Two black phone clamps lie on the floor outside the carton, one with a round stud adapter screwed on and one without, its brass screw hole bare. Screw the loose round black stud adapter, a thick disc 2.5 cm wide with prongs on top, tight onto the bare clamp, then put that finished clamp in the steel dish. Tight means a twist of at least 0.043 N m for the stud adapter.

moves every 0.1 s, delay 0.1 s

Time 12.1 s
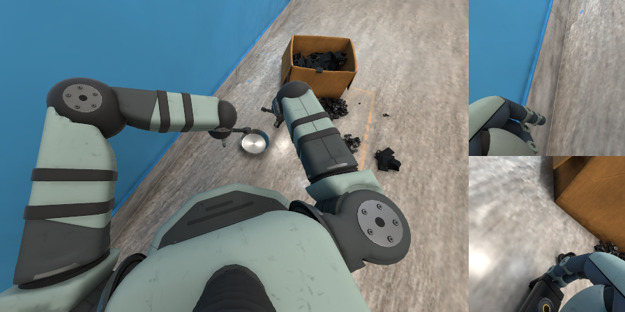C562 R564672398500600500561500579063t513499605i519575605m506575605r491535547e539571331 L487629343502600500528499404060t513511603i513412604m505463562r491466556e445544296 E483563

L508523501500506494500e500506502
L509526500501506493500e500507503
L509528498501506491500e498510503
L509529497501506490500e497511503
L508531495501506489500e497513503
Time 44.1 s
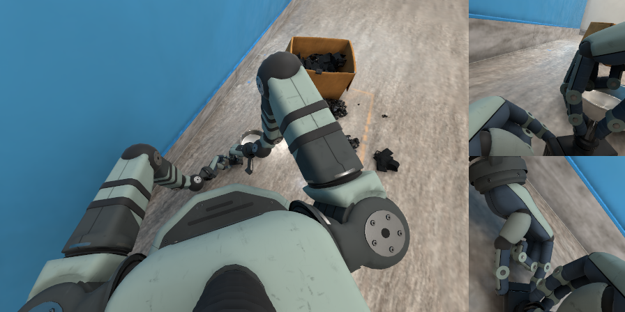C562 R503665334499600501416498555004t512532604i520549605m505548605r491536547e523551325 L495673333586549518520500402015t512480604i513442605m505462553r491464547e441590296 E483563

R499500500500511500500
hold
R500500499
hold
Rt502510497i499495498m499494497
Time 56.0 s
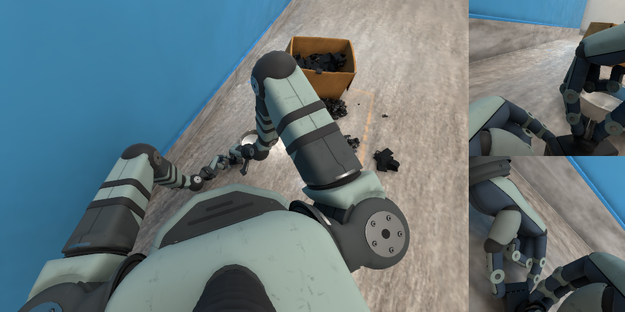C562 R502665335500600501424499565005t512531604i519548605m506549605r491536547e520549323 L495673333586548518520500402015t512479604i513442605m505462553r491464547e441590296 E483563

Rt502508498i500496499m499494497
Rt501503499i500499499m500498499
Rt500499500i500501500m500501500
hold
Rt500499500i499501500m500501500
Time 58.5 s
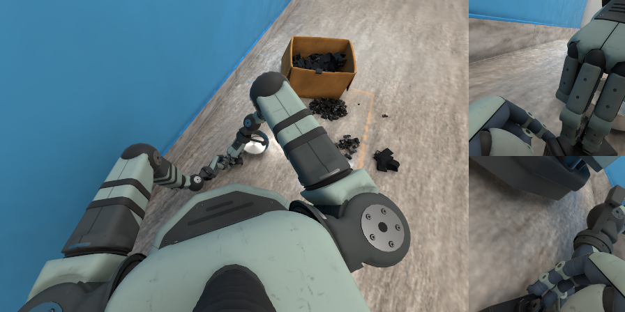C562 R503666335500600500434500425026t512520604i520558605m505559606r491534555e520562325 L495673333586549518520500402015t512479604i513442605m505462553r491464547e440590296 E483563

hold
hold
Rt500503500i500497500m500496500
Rt500505500i500495500m500494500
hold
Rt500504500i500495500m500494499
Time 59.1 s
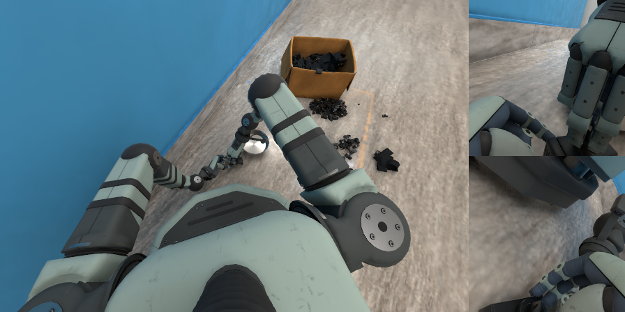C562 R503666335500600500434500425019t512524604i520555605m505555606r491534555e520562325 L495673333586549518520500402015t512479604i513442605m505462553r491464547e441590296 E483563

Rt500504500i500495500m500494500
Rt500504500i500495500m500495500
Rt500502500i500495500m500500499
Rt500499500i500495500m500501499
R500500500500501500500t501504498i499498499m500496498
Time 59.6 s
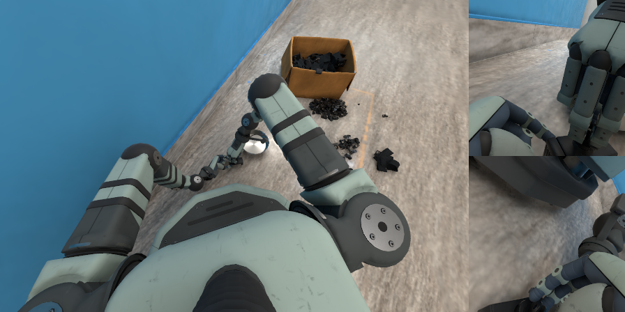C562 R503666335500600500434500425011t512526605i521549606m505551606r491534555e520562325 L495673333586549518520500402015t512479604i513442605m505462553r491464547e441590296 E483563

R500500500500502500500t501509497i499498498m500493498r500500498
R500500500500510500500t501506499i499500499m500494499
R500499500500523500500t500506499r500500498
R500499500500532500500t500507498i499498499m500495498r500500498e505490501
R500499500500535500500t500508498m500494498r500500498
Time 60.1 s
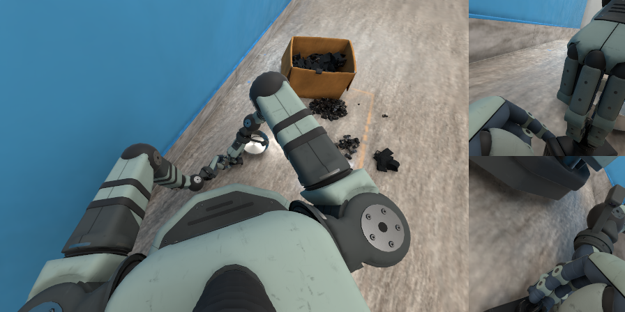C562 R503666335500600500419500441010t513527604i520549605m505550606r491534553e522559326 L495673333586549518520500402015t512479604i513442605m505462553r491464547e441590296 E483563

R500499500500536500500r500500498
R499499500500536500500t499507498i500498500r500500498
R500500500501535500500
R500500500501535500500r500501498
R500499500500535500500
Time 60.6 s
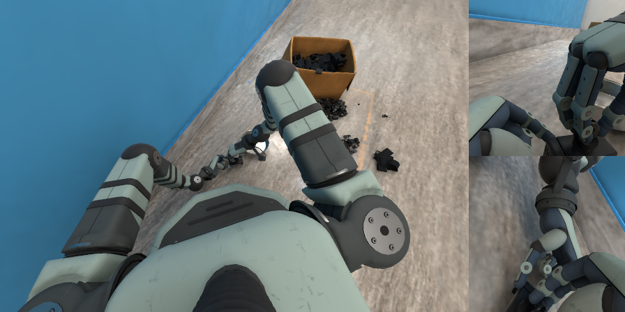C562 R503666335500600500400500501008t513528604i520548605m506550606r491534550e524554326 L495673333586549518520500402015t512479604i513442605m505462553r491464547e440590296 E483563

R500499500500535500500
R500499500500535500500i500499500m499494497r500501498
R499500500501536500500
R499499500501528500500
R500499500501514500500t498504499m500496498r500500501
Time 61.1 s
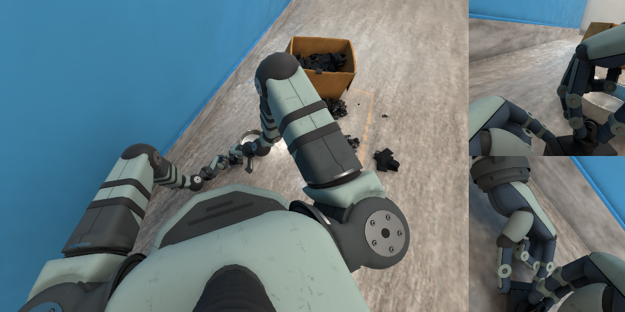C562 R502666335500600500417500556008t513528604i520547605m505550606r491536547e522550324 L495673333586549518520500402015t512479604i513442605m505462553r491464547e440590296 E483563

hold
R500500500500500500500r500500502
hold
Rt499502499m500498499
R500499500t500501500m500500501r500500499
Rt500499500i500501500m500501500
hold
Rt500499500i500502500m500501499
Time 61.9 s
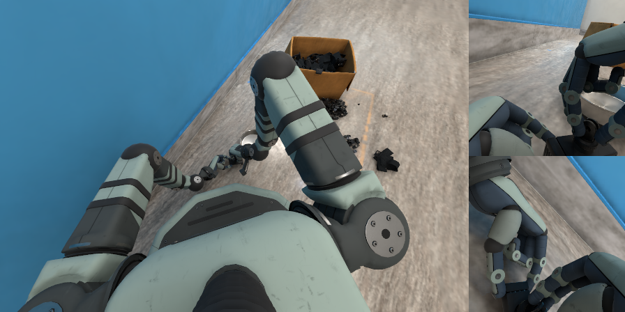C562 R502666335500600500424500565011t513526605i520548605m505552606r491536548e520549323 L495673333586549518521500402015t512480604i513442605m505462553r491464547e441590296 E483563

Rt500499500i500502500m500502500
Rt500495500i500507500m500505500
Rt500493500i500510500m500507500r500499503
Rr500499505
Rt499498500m500503500
Rr500499504
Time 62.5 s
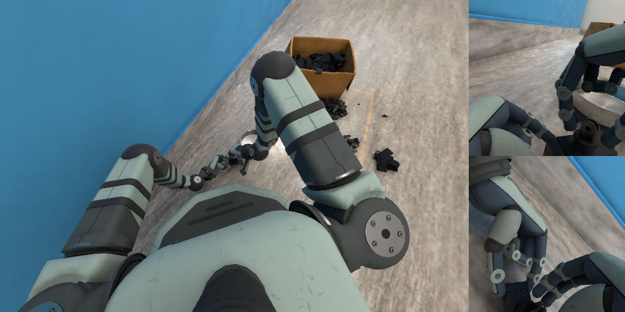C562 R502666335500600500424500565026t513520605i520558605m505559606r491535552e520549323 L495673333586549518520500402015t512480604i513442605m505462553r491464547e440590296 E483563

hold
R500500500500497500500r500499502
R500500500500490500500
R501500500500478500500
R501500500500463500500
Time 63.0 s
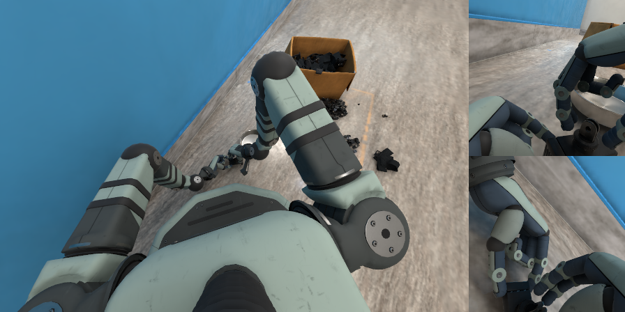C562 R502666335500600500418500558026t512520605i520558605m505559606r491533555e522551324 L495673333586549518520500402015t512480604i513442605m505462553r491464547e441590296 E483563

R500499500500454500500
R500499500500450500500
R500499500500449500500
R500499499500449500500
R501499499500450500500
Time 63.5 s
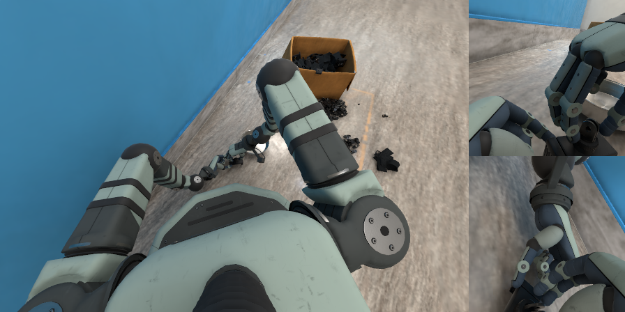C562 R502666335500600500401500487026t512520605i520558605m505559606r491533555e524555326 L495673333586549518520500402015t512480604i513442605m505462553r491464547e440590296 E483563

R501500499499451500500
R501500500499461500500
R500499500500480500500
hold
hold
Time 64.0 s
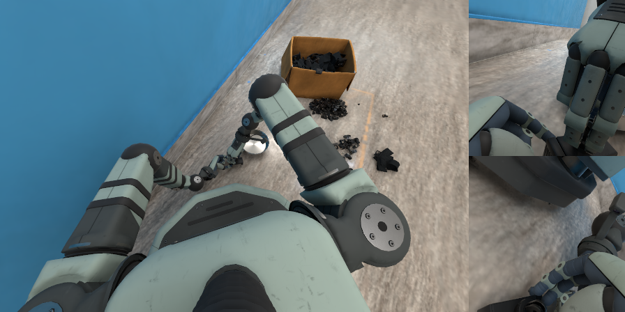C562 R503666335500600500435500424026t512520605i520558605m505559606r491533555e520563325 L495673333586549518520500402015t512480604i513442605m505462553r491464547e441590296 E483563

hold
Rt500504500i500498500m500495499
Rt500506500i500496500m500494499
Rm500494500
Rt500505500i500496500m500495500
Rt500505500i500496500m500495500
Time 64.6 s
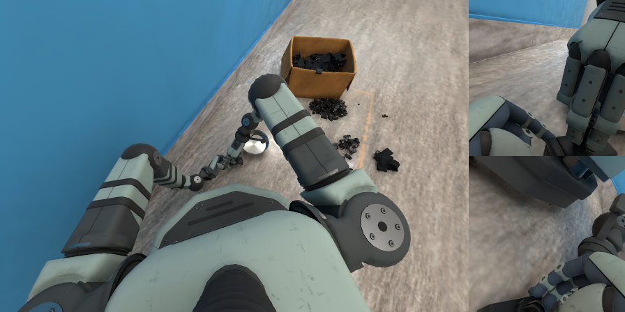C562 R503666335500600500434500425016t512526605i520555605m505553605r491533555e520563325 L495673333586549518520500402015t512480604i513442605m505462553r491464547e440590296 E483563

Rt500505500i500496500m500495500
Rt500505500i500496500m500495500
Rt500502500i500496500m500495500
Rt500500499i500496500m500500499
Rt500505499i500499500m500498499
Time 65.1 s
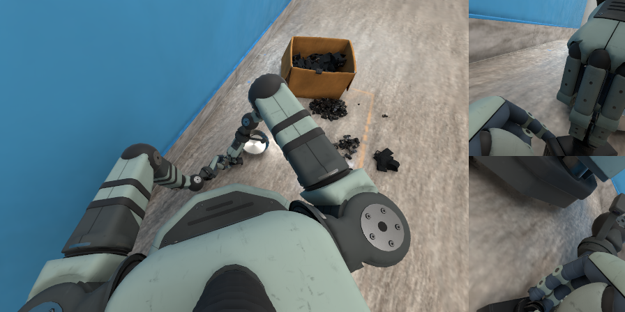C562 R503666335500600500434500425007t513529605i520549606m505547606r491533555e520562325 L495673333586549518520500402015t512480604i513442605m505462553r491464547e441590296 E483563

Rt501510497i499499499m500496498r500501499
Rt501513496i499497498m500495498r501500497
Rt501510497m500496498
R500500499500502500500r500500498
R500500499500510500500r500500498
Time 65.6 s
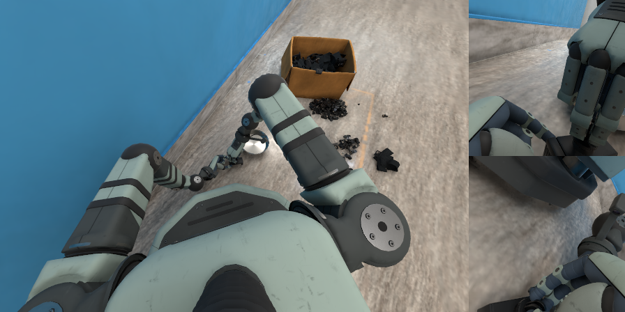C562 R503666335500600500434500425005t513531605i520550605m505547605r492533552e520562325 L495673333586549518520500402015t512480604i513442605m505462553r491464547e440590296 E483563

R500500500500523500500r500500498
R500500500500532500500e504490501
R500499500500536500500r500500498
R500499499500536500500
R500500499500536500500
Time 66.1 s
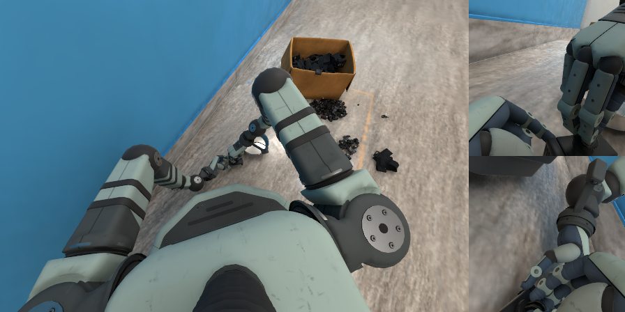C563 R503668332500600500405500470005t513531605i520550605m506547605r492534549e523560324 L495675331586548518521500402015t512480604i513442605m505462553r491464547e441593293 E483563

R500500500500535500500m499495498r500501499
R500500500500535500500t501510496r500501499
R500500500500535500500t501511496r500501499
R500500500500535500500i499496499m500495498r500501499
R499500500500535500500t501511496
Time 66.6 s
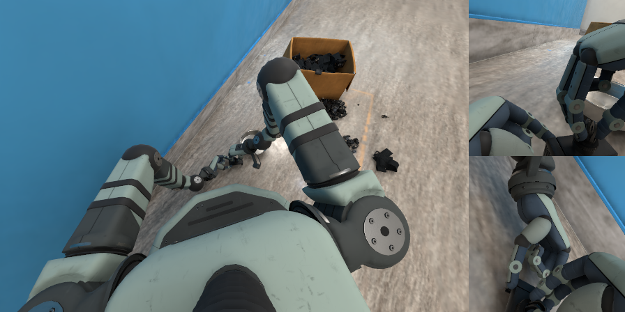C563 R503668332500600500406500533005t513531604i520550605m505547605r492535548e524555323 L495675331586549518521500402015t512480604i513442605m505462553r491464547e441592293 E483563

R499500500500535499500t501512496i499495499m500494498r500501499
R499499500501527500500e485494491
R500499500501514500500
hold
hold
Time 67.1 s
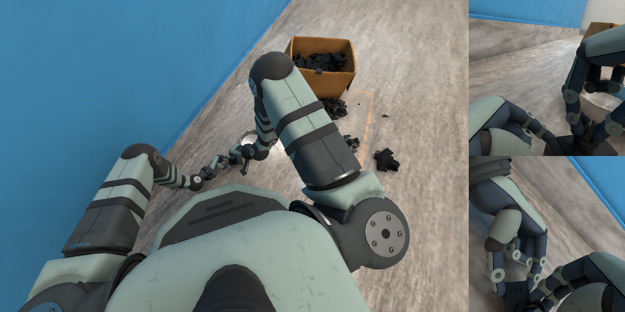C562 R502665335500600500425500566005t513531604i519549605m505547606r492536547e519549323 L495673333586549518520500402015t512479604i513442605m505462553r491464547e441590297 E483563

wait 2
Rt500509498i500497499m500495498
Rt500503499i500499499m500498499
Rt500500499i500501500m500501500
Rt500500499
Rt500499500i500501500m500501500
Ri500501500m500502500
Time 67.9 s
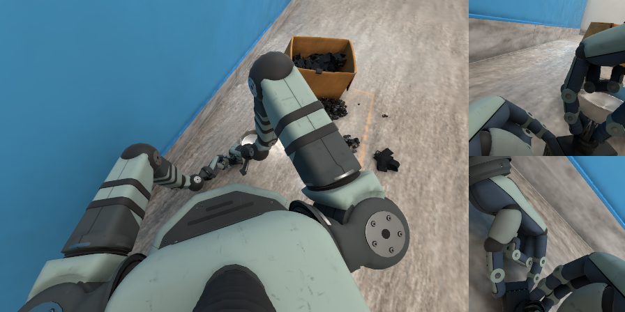C562 R502666335500600500424500565008t513529604i520551605m506549606r492536547e519549323 L495673333586549518520500402015t512479604i513442605m505462553r491464547e440590296 E483563

Rt500497500i500503500m500504500
Rt500494500i500507500m500508500r500499502
Rt500492500i500508500m500509500r500499504
Ri500505500m500506500r500499504
Rr500499505
Rr500499504
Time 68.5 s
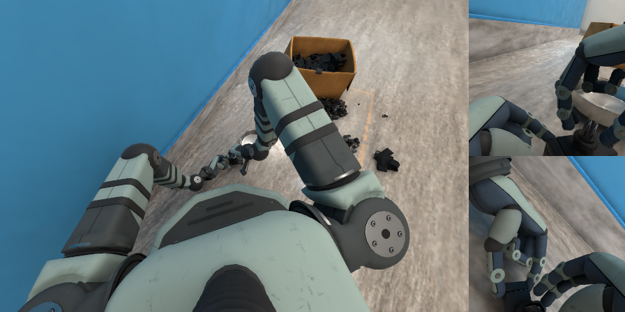C562 R502666335500600500424500565025t512521605i520559605m506558606r492535551e519550323 L495673333586549518520500402015t512479604i513442605m505462553r491464547e441590296 E483563

R500500500500499500500r500499504
R500500500500494500500
R500500500500485500500
R500500500500471500500
R500499499500458500500
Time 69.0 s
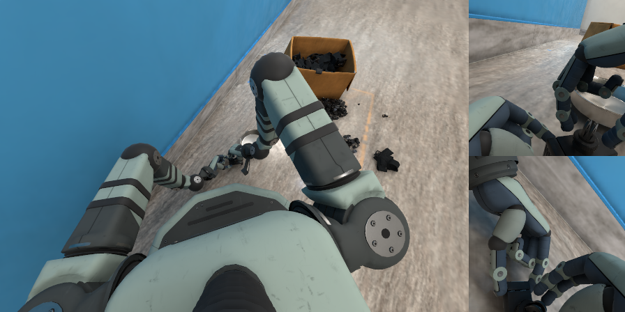C562 R502666335500600500415500553026t512520605i520559605m506558606r492533556e521551324 L495673333586549518520500402015t512479604i513442605m505462553r491464547e441590296 E483563

R500499500500451500500
R501499500500449500500
R501499500500449500500
R501499499500450500500
R500500499499450500500
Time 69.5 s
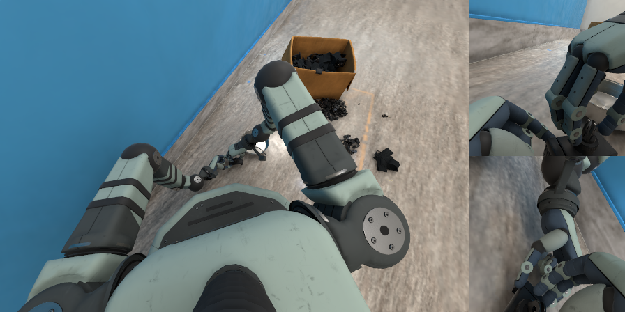C562 R502666335500600501405500469026t512520605i520559605m506558606r492533556e522558326 L495673333586549518520500402015t512480604i513442605m505462553r491464547e440590296 E483563

R500500500499453500500
R501499500500470500500
hold
hold
hold
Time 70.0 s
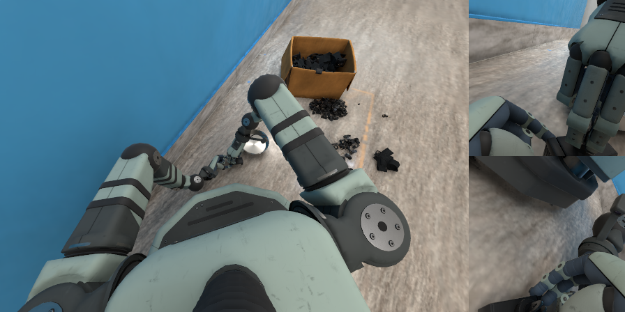C562 R503666335500600500434500425026t512520605i520559605m506558606r492533556e520563325 L495673333586549518520500402015t512480604i513442605m505462553r491464547e441590296 E483563

Rt500504500i500497500m500496500
R500500500500500500500t500506500i500496500m500494500
Ri500496500m500494500
Rt500505500i500495500m500494500
Rt500505500i500495500m500494500
Rt500505500i500495500m500496499
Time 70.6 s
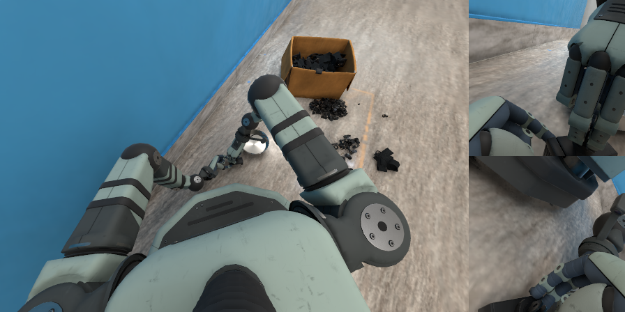C562 R503666335500600500434500425013t513526605i520553605m506552606r492533556e520563325 L495673333586549518520500402015t512479604i513442605m505462553r491464547e440590296 E483563

R500499499500501500500t500500499i500495500m500499499
R500499500500502500500t500499499i500495500
R500500500500510500500t500507498i500499499m499495498
R500500500500523500500t501512497i499499499m499493498r500500498
R500499500500533500500
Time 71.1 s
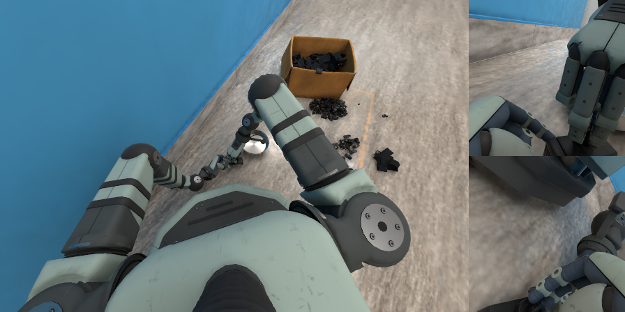C562 R503666335500600500427500432010t512527604i520549605m505550606r492533556e521561326 L495673333586549518521500402015t512479604i513442605m505462553r491464547e441590296 E483563

R500499500500536500500i499498499r500500497
R500499500500535500500
R500499500500535500500t499508498r500500498
R500499500500535500500t499509498m500493497r500500498e500491499
R499499500500535500500r500500498
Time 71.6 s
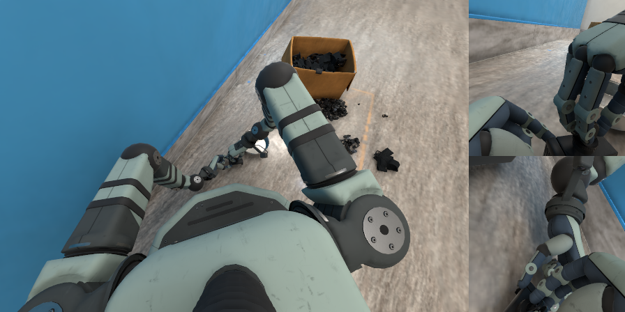C562 R503666335500600500401500489008t513529605i519548605m505550606r492533552e524555326 L495673333586549518521500402015t512479604i513442605m505462553r491464547e440590296 E483563

R499499500501535499500i500499500r500500498
R500500500501536500500t499509497r500500498
R500499500500536500500
R500499500500535500500
R499499500501527500500r500501499
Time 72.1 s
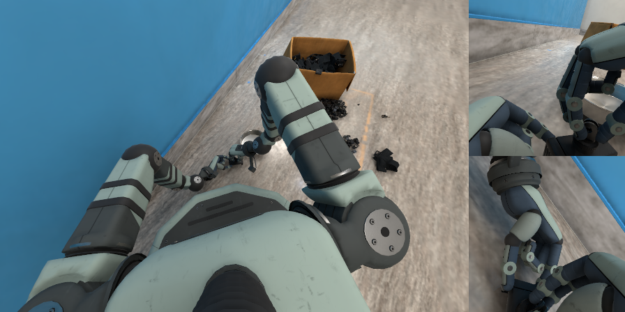C563 R503668332500600499414500550008t513529605i519548605m505551606r492534549e521553321 L495675331586548518521500402015t513479604i512442605m505462553r491464547e441592293 E483563

R499499500501514500500
Rt498507498i501500500m500494497
Rt498506498i500501500r500501500
hold
Rt499503499m500497499
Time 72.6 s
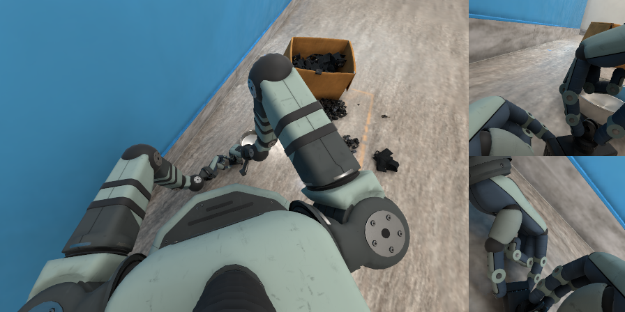C563 R503668332500600500424500565009t513528605i520549605m506550606r492535548e519552320 L495675331586549518521500402015t513479604i512442605m505462553r491464547e441592294 E483563

Rt500501500i500499500m500500501r500499500
Rt501500500i501500500m500501500
Rt500499500i500501500
Rm500501500
Rt500499500i500502500m500502500
Rt500496499i500505500m500505499
Rt499493499i500508500m500507499r500500503
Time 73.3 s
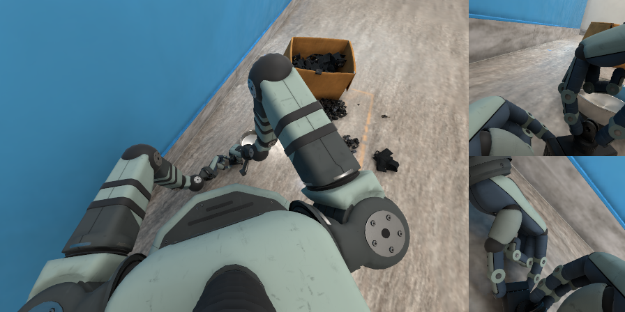C563 R503668332500600500424500565013t513526605i520550605m506553606r492534548e519552320 L495675331586549518521500402015t512479604i512442605m505462553r491464547e441592294 E483563

Rr500499505
Rt499497500m500503500
Rr500500504
hold
R500500500500496500500
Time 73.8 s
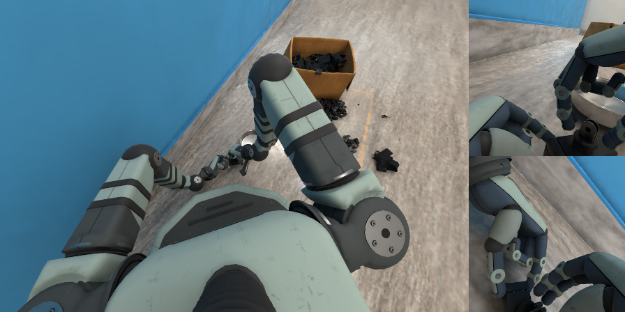C563 R503668332500600500424500565026t512520604i520558605m506559605r492533554e519552320 L495675331586549518521500402015t512480604i512442605m505462553r491464547e441592293 E483563

R500500500500490500500m500499500
R501500500500478500500
R501500500500464500500i500501501
R500499500500454500500
R500499499500450500500
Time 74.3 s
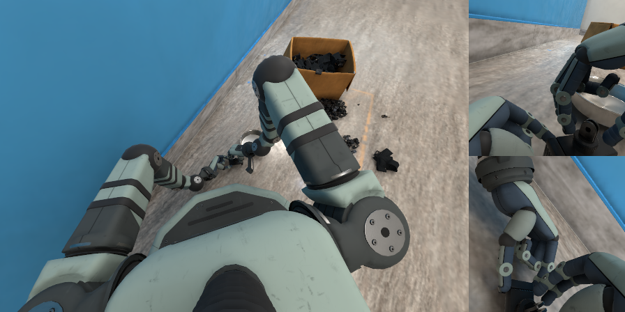C563 R503668332500600500408500540025t512520604i520558605m506558605r492534555e522554322 L495675331586549518521500402015t512480604i513442605m505462553r491464547e441592294 E483563

R501499500500449500500
R501500500500450500500
R501499500499450500500
R501499499499450500500
R500499499500461500500
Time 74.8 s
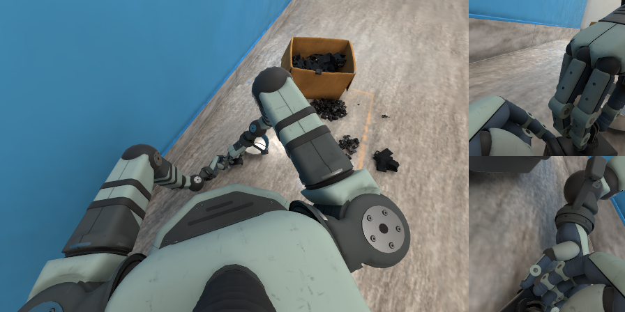C563 R503668332500600500417500444026t512520604i520559606m506558605r492534555e521563323 L495675331586549518521500402015t512480604i513442605m505462553r491464547e441592293 E483563

R500500499500480500500
hold
hold
hold
Rt500503500i500495500m500496500
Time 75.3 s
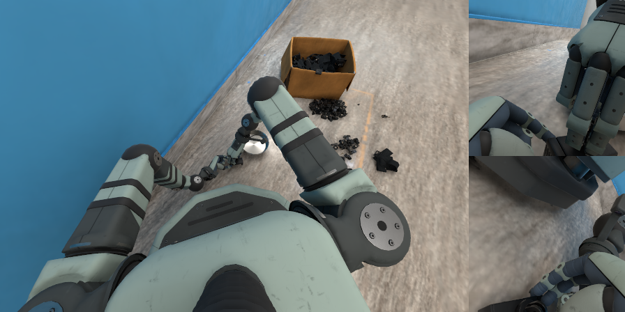C563 R503668332499600500435499424026t512520604i520559606m506558605r492534555e520566323 L495675331586549518521500402015t512480604i513442605m505462553r491464547e441592293 E483563

Rt500505500i500493500m500494500
Ri500493500
Rt500504500i500493499m500494499
Rt500504500i500493499m500494500
Rt500504500i500494500m500495500
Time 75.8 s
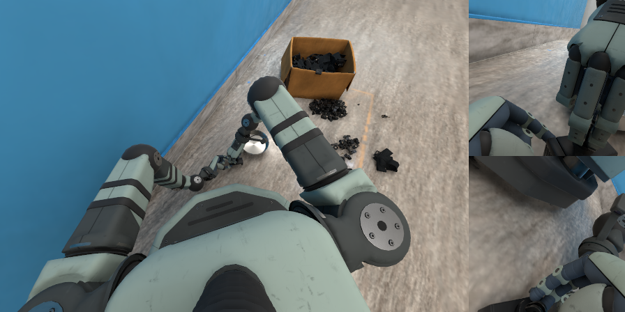C563 R503668332500600500435499424011t512526604i520549605m506550605r492534555e520565323 L495675331586549518521500402015t513479604i513442605m505462553r491464547e441592293 E483563

Rt500504500i500499500m500495500
Rt500504500i500501500m500494500
Rt500502499i499496499m500498499
Rt501506498i499493499m499497498r500500499
Rt501510496i499492497m499495496r500500497
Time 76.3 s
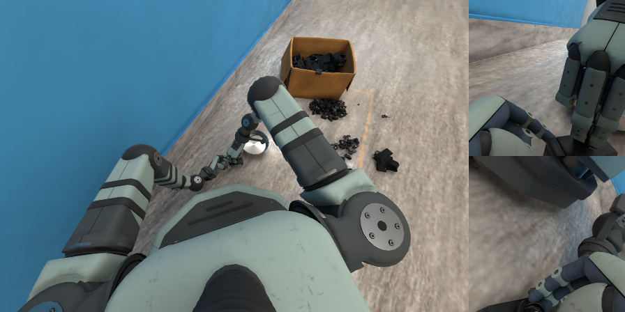C563 R503668332499600500435499424007t513528604i520547606m506547606r492534555e520565323 L495675331586548518521500402015t513479604i513442605m505462553r491464547e441592293 E483563

Rt501508498i499494498m499496498
Rm500496498
R500499500500502500500r500500498
R500499500500511500500r500500498
R500499500500523499500
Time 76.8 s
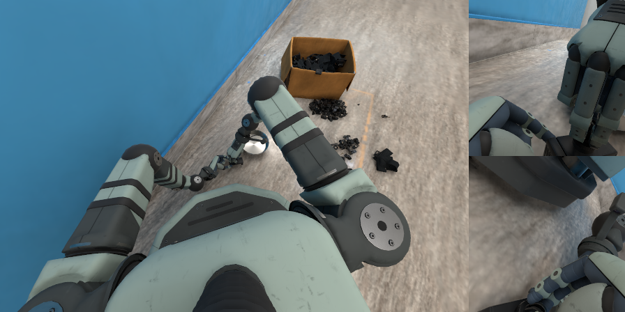C563 R503668332499600500433499426006t513529604i520547606m505547606r492534551e520565323 L495675331586549518521500402015t513480604i513442605m505462553r491464547e441592293 E483563

R500499500501532499500r500500498
R500499500501535500500r500500498
R500499500500536500500
R500500500500536500500r500501499
R500500500500535500500
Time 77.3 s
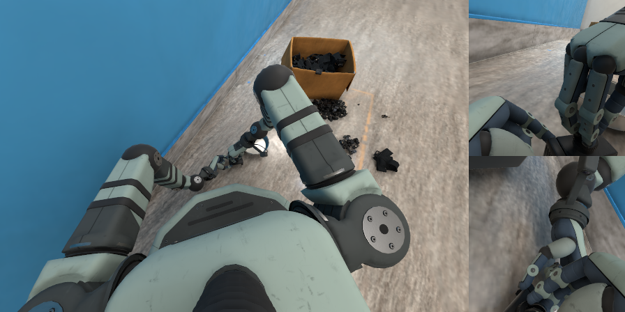C563 R503668332500600500402500482005t512529604i520546606m506547606r492534548e523558323 L495675331586548518521500402015t513480604i513442605m505462553r491464547e441592293 E483563

R500499500501535500500e500493498
R500499500501535500500r500501499
R500499500500535500500
R500499500500535500500
R500499500500535500500r499501499
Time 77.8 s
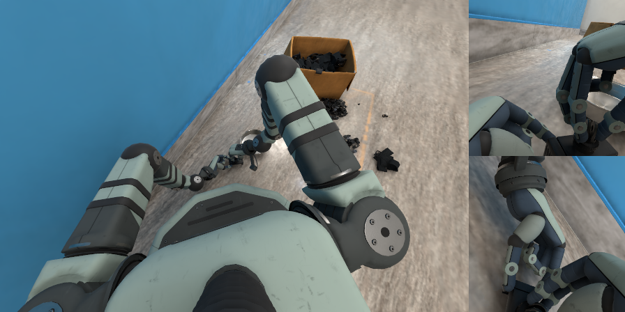C562 R502666335500600500410500545005t512529604i520546606m506548606r492535547e522551325 L495673333586549518520500402015t513480604i513442605m505462553r491464547e441590296 E483563

R501499500500528500500
R500499500501514500500t502507498
R500499500
hold
hold
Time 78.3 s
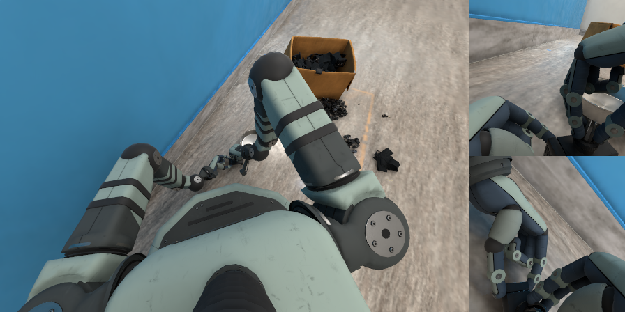C562 R502666335500600501424500565005t512529604i520546606m506548606r491536547e519550323 L495673333586548518520500402015t513480604i513442605m505462553r491464547e441590296 E483563

Rt501503499i499497499m500498499 Lt501477493i504525490
Rt499500500i500499500m500499500
Rt500499500i500501500m500501500
hold
Rt500499500i500501500m500502500
Rt500499500i500501500 Lt502475492
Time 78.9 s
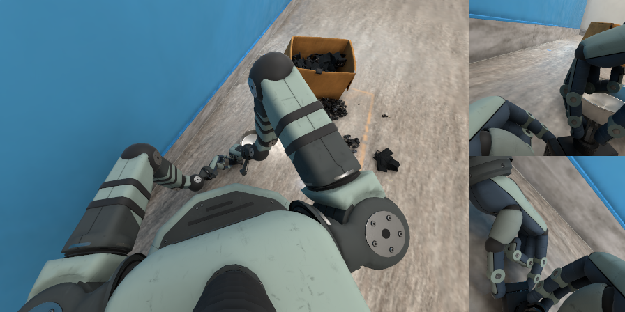C562 R502666335500600500424500565008t512527604i521548606m506549606r491536547e519550323 L495673333586549518520500402015t512481604i513443605m505462553r491464547e441590296 E483563

Rt500495500i500505500m500505500
Rt501492500i499510499m500508499r500499504
Rm500508499
Rt501496500r500499504
Rt500499500r501499504
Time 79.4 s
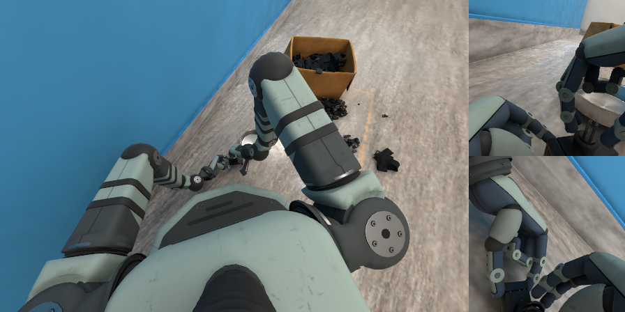C562 R502666335500600501424500565024t512520605i520557605m506557605r491535550e519550323 L495673333586549518521500402015t512481604i513443605m505462553r491464547e440590296 E483563

Rr501499504
R500500500500497500500r500499504
R500500500500491500500
R500500500500478500500r500500501
R500500500500463500500
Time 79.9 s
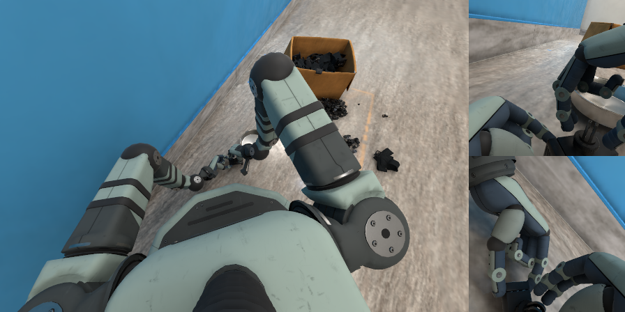C562 R502666335500600500419500558026t512520605i520558605m506559605r491534555e521551324 L495673333586549518520500402015t512481604i513443605m505462553r491464547e440590296 E483563

R500499500500453500500
R500499499500450500500
R501499500500450500500
R501500500500450500500
R501499500500450500500
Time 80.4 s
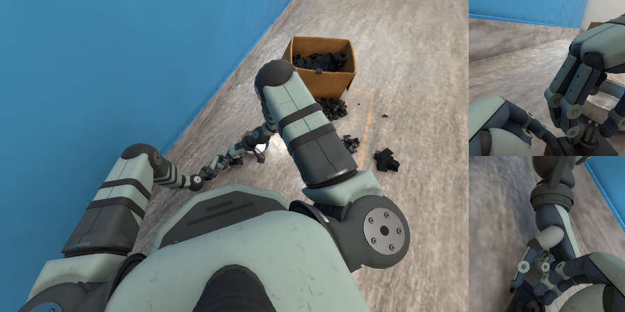C562 R502666335500600501402500478026t512520605i520558605m506559605r492534555e522557326 L495673333586549518520500402015t512481604i513443605m505462553r491464547e440590296 E483563

R501500499499450500500
R501500499499461499500
R501500500500480499500
hold
R500499499
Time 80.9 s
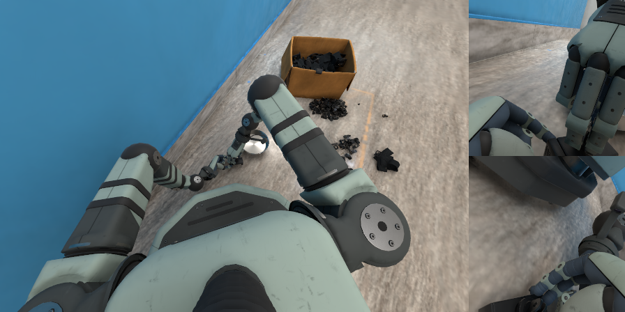C562 R503666335500600500435500424026t512520605i520558605m506559605r492534555e520563325 L495673333586549518520500402015t512480604i513443605m505462553r491464547e441590296 E483563

hold
hold
Rt500504500i500497500m499497500
Rt500505500i500495500m499495500
Rt500505500
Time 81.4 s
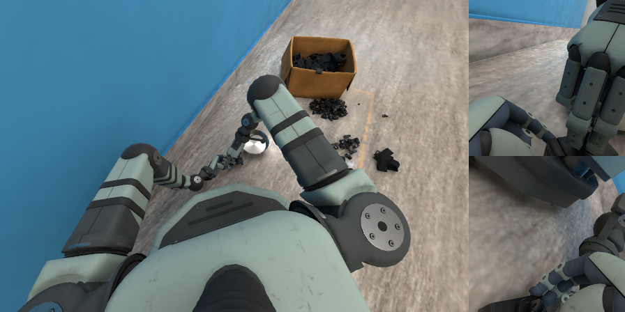C562 R503666335500600500434500425021t513522605i520556605m505556605r492534555e519563325 L495673333586549518520500402015t512480604i513443605m505462553r491464547e441590296 E483563

Rt500505500i500495500m500495500 Lt504475492i504523491
Rt500505500i500495500m500495500
Rt500505500i500495500m500495500
Rt500503500i500501500m500495500
Rt500500499i500501499m500495500
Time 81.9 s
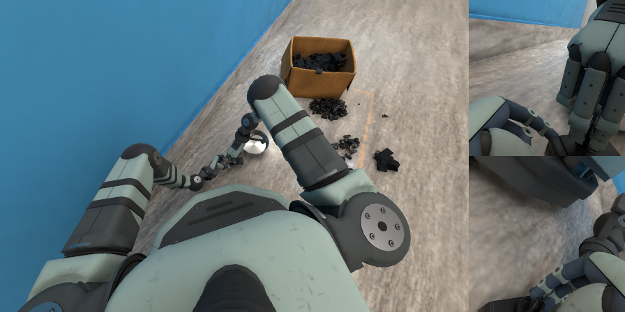C562 R503666334500600500434500425011t513527605i520552606m505549605r492534555e519563325 L495673333586549518521500402015t513480604i517443605m505462553r491464547e440590296 E483563

Rm500495500
R500500500500502500500t500499500
R500500500500511500500t500506499i499497500m500499499
R500500500500523500500t501511497i499495499m500497497r500500498
R500500500500532500500t501514496i499494499m500495497 Lt505475492
